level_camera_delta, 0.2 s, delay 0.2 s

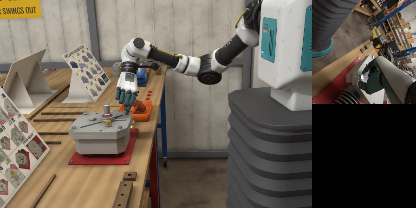R -130 422 1181, -28 96 -5, 17 0 -99, 11, tips 15 28 124, 15 65 126, 6 43 75, -10 40 66, -22 39 60. Base. Camera 1442, -1 32 95, 100 4 0

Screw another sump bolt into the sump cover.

R499502501501501499496t501503501i501494500m500500500l500500500 B500500500
